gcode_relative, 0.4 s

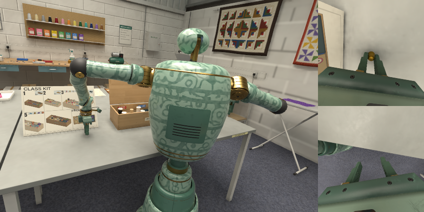R 378 -343 992, 0 -1 -100, 87 -50 0, 55. L 96 593 817, 0 0 -100, -80 -60 0, 19. Base. Camera -860 78 1368, 95 7 -31, 11 -99 10

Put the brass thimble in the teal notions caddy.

T2 G91 G1 X1.9 Y-0.8 Z29.9 A0.4 B0.3 C-0.5 S15.3
